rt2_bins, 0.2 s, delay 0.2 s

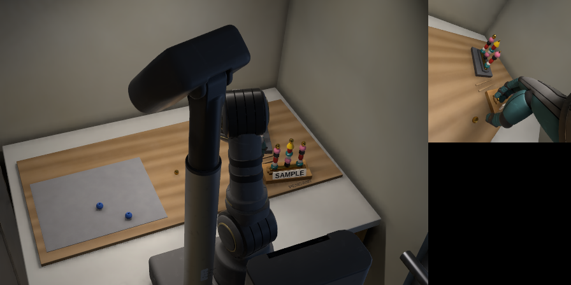R 385 -176 99, 1 -1 -100, 35 -94 1, 33, tips 12 16 105, 20 62 105, 5 62 105. Base. Camera -589 386 1160, 68 -31 -67, -38 -92 5

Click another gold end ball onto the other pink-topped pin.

0 127 129 127 128 128 128 151 128 128 128 128 128 128 128 128 128 128 128 128
